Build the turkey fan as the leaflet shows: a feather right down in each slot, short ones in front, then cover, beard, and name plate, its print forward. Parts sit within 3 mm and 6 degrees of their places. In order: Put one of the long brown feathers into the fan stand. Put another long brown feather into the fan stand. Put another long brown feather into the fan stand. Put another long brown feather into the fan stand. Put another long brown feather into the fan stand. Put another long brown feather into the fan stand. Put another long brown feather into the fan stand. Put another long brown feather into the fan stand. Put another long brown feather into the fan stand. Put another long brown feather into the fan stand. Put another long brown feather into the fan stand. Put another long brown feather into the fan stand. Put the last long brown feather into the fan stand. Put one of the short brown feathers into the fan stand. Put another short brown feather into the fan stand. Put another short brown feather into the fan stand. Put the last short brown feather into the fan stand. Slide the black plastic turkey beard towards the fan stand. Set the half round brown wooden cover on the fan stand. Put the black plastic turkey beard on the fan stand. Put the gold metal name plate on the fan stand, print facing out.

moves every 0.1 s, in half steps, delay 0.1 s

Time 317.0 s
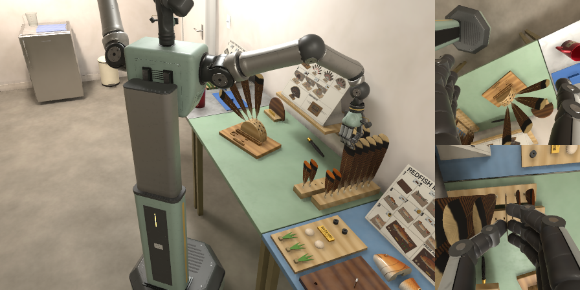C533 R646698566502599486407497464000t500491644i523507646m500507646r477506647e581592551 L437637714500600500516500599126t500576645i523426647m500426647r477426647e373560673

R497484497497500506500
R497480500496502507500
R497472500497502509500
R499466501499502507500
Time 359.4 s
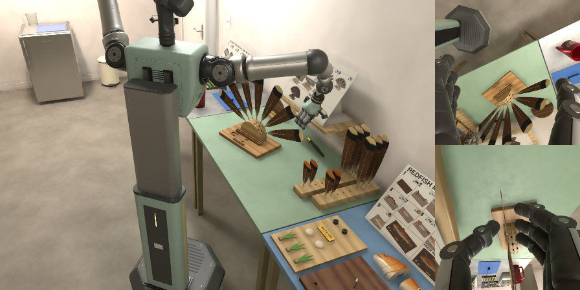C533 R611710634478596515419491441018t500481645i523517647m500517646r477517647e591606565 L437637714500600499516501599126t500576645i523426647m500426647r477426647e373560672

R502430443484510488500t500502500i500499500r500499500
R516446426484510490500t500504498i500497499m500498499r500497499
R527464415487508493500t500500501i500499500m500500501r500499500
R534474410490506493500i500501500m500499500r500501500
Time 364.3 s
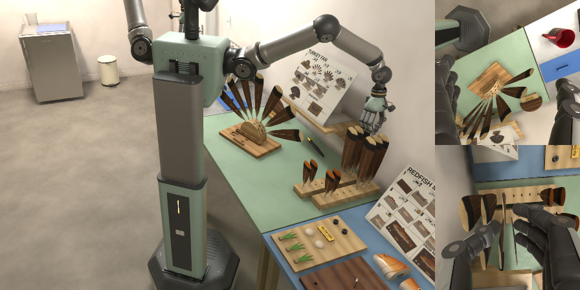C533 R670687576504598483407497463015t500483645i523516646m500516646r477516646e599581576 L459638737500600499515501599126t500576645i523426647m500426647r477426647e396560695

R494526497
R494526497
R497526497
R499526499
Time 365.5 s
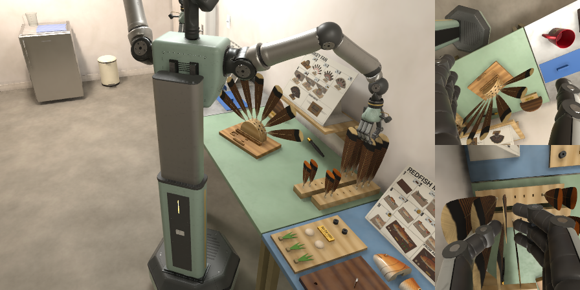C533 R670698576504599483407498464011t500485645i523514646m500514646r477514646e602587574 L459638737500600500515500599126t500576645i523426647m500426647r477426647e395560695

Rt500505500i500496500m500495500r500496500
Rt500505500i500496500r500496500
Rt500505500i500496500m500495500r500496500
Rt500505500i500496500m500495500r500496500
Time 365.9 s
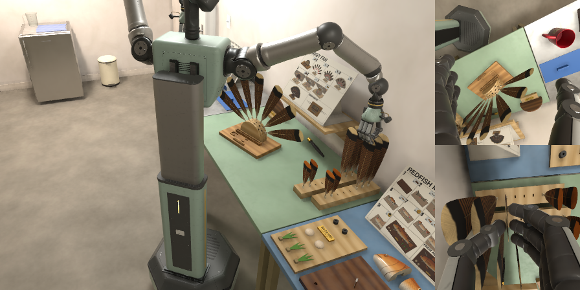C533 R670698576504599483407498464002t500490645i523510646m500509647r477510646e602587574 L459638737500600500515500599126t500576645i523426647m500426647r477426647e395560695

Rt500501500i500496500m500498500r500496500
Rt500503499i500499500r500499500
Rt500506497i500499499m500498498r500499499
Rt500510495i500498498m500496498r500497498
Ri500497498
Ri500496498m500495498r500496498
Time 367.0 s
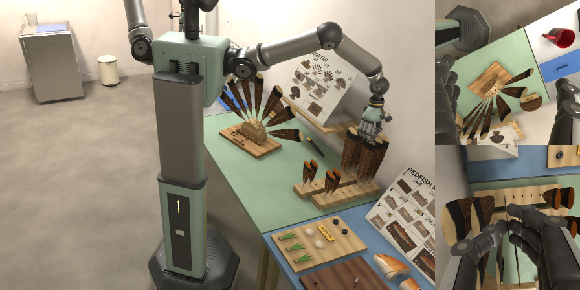C533 R670697576502598482407496464000t500492645i523508646m500508647r477508646e603587575 L459638737500600500515500599126t500576645i523426647m500426647r477426647e395560695

R499472499497502509500
R499464499499502507500
R489462497499502504500
R476464493
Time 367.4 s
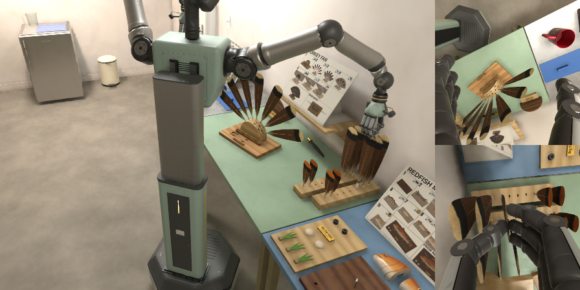C533 R670690576497598480406490466000t500492645i523508646m500508647r477508646e603585579 L459638737500600500515500599126t500576645i523426647m500426647r477426647e395560695

R457474492
R440484487
R423490490
R412492498
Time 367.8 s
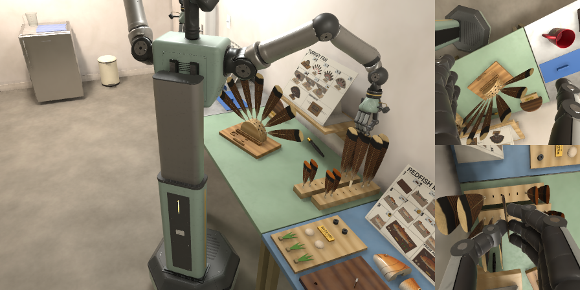C533 R660687574497598480406490466000t500492645i523508646m500508647r477508646e598579575 L459638737500600499515500599126t500576645i523426647m500426647r477426647e395560695

R413494518
R420494542
R427494560
R435494573
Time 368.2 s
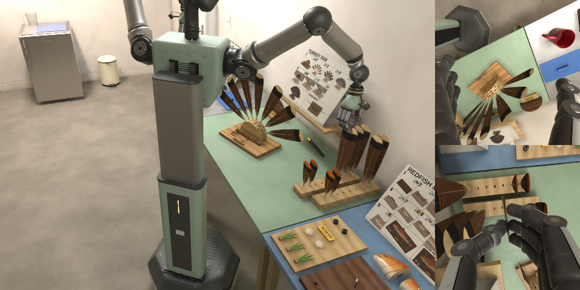C533 R641685582497598480406490466000t500492645i523508646m500508647r477508646e587571568 L459638737500600500515500599126t500576645i523426647m500426647r477426647e396560695

R437494576500500503500
R437494576504498504500
R437492570509494506500
R436490569513492507500
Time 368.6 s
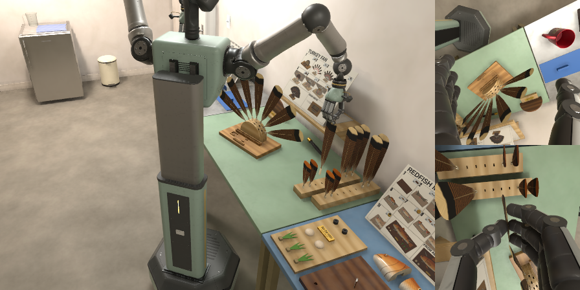C533 R628684599495598483407489464000t500492645i523508646m500508647r477508646e586570568 L459638737500600499515501599126t500576645i523426647m500426647r477426647e396560695

R433490566516490510500
R434488565520486511500
R437486559523484514500
R440486556524484515500
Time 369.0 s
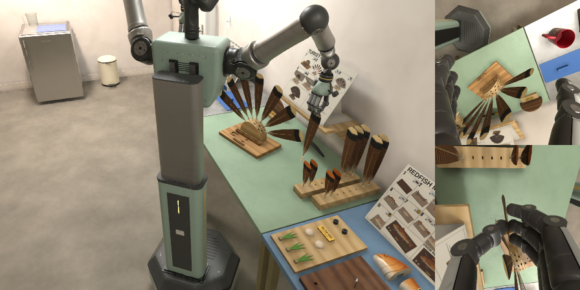C533 R614682613489599495412488453000t500492645i523508646m500508647r477508646e584571564 L459638737500600500515500599126t500576645i523426647m500426647r477426647e395560695

R444490555524484515500
R446492553524484515500
R453498546526486517500
R465510539526488517500
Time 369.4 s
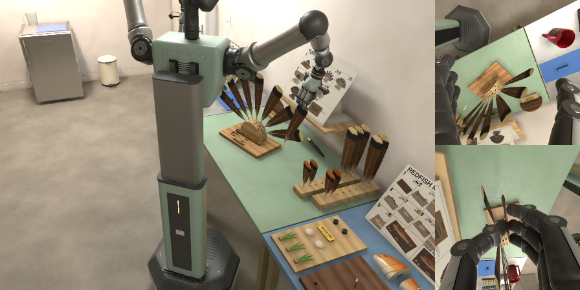C533 R603681625477597511420488441000t500492645i523508646m500508647r477508646e584575558 L459638737500600499515500599126t500576645i523426647m500426647r477426647e396560695

R476522530527490518500
R490530519527494518500
R504542510527496518500
R516552501526498519500
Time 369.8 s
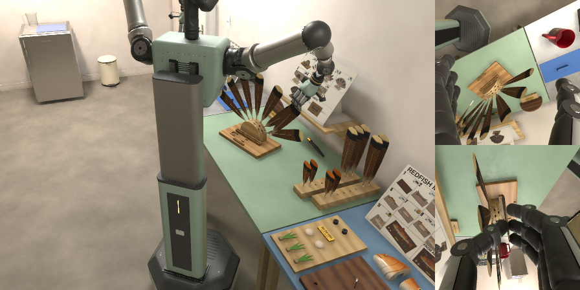C533 R600686631465590526425489435000t500492645i523508646m500508647r477508646e586582555 L459638737500600499515500599126t500576645i523426647m500426647r477426647e396560695

R521554495524500518500
R520550494523500517500
R517548497520500514500
R514544503516500512500
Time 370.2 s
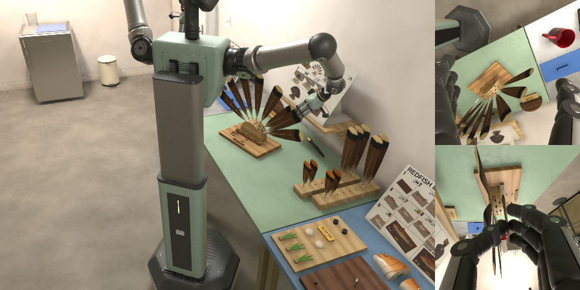C533 R605699631452577542427491433000t500492645i523508646m500508647r477508646e594594555 L459638737500600500515500599126t500576645i523426647m500426647r477426647e395560695

R510540510513500510500
R504534515509500506500
R502524516506502503500
R500516511503502503500
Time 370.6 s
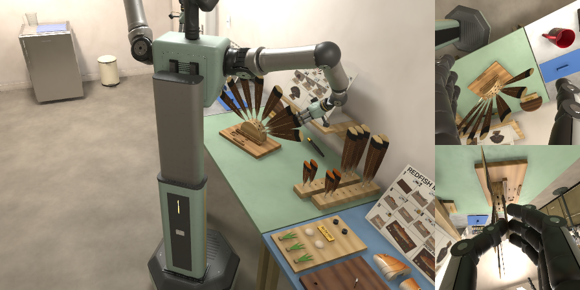C533 R607706634448571547427491432000t500492645i523508646m500508647r477508646e599600558 L459638737500600500515500599126t500576645i523426647m500426647r477426647e395560695

R499508507
hold
R499500499501500499500
hold
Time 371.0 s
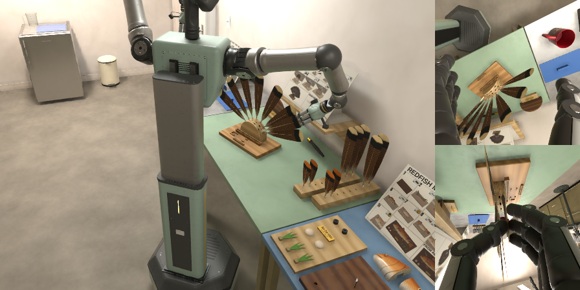C533 R608708635447570548427492432000t500492645i523508646m500508647r477508646e601602559 L459638737500600500515500599126t500576645i523426647m500426647r477426647e395560695

hold
R499498501
R499498504
R499498504501502499500
R497498503
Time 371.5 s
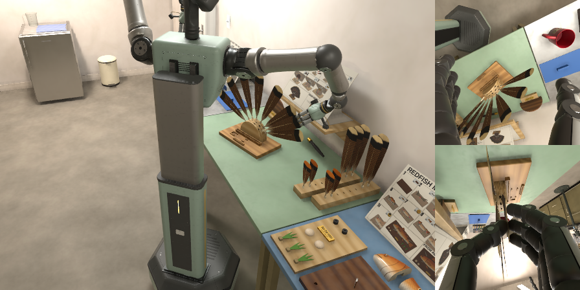C533 R608708636448570548427492432000t500492645i523508646m500508647r477508646e601603559 L459638737500600500515500599126t500576645i523426647m500426647r477426647e395560695

R497498500
hold
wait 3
R499500499
R500500500t500507497m500494497r500495498
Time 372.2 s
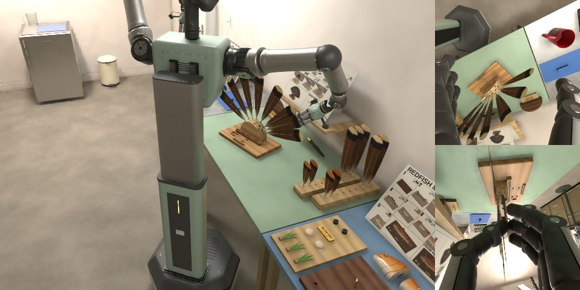C533 R608708636448570549426493433000t500492645i523508646m500508647r477508646e601603559 L459638737500600500515500599126t500576645i523426647m500426647r477426647e395560695

hold
hold
hold
R496498499
R493502499
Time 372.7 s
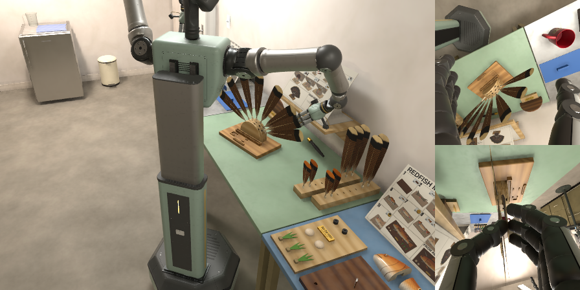C533 R608709636448570549426493433000t500492645i523508646m500507646r477507646e601603559 L459638737500600500515500599126t500576645i523426647m500426647r477426647e395560695

R494504500
R494504503
R493502504e501510499
R492502503
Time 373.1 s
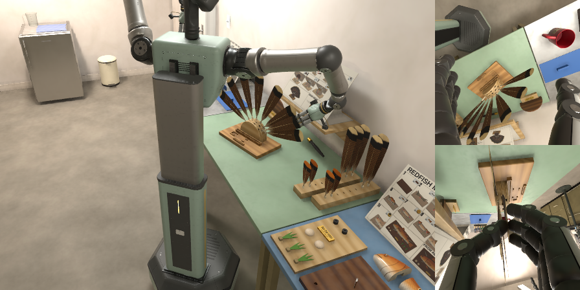C533 R608710637448570549426493433000t500492645i523508646m500507646r477507646e601604559 L459638737500600500515500599126t500576645i523426647m500426647r477426647e395560695

R492502503
R493502504
R493504504
R493504504
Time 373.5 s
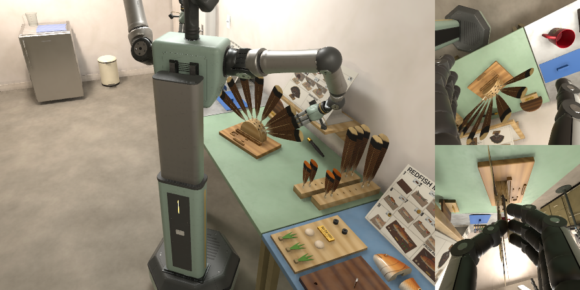C533 R607711638448570549426493433000t500492645i523508646m500507646r477507646e601605559 L459638737500600500515500599126t500576645i523426647m500426647r477426647e396560694

R493504504
R492504503
R492502503
R492502503
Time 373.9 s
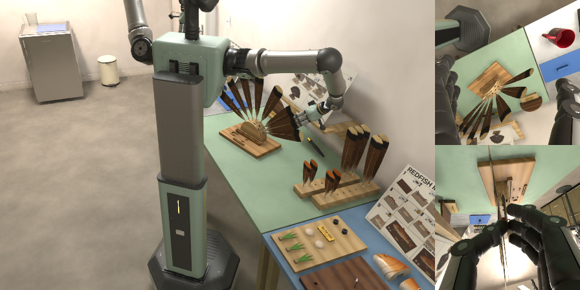C533 R606712639448570549426493433000t500492645i523508646m500507646r477507646e602606560 L459638737500600500515500599126t500576645i523426647m500426647r477426647e396560694

R493502504
R493504504
R493504504
R493502504
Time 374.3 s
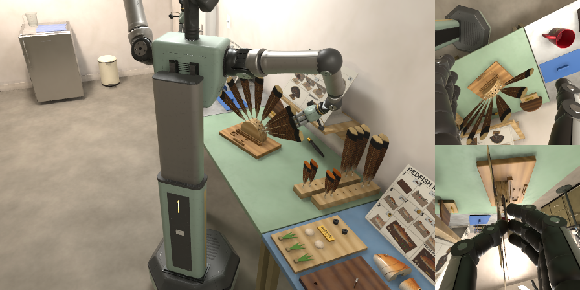C533 R605713640448570549426493433000t500492645i523508646m500507646r477507646e603607560 L459638737500600500515500599126t500576645i523426647m500426647r477426647e395560694

R493502504
R493502504
R492502503
R496496499
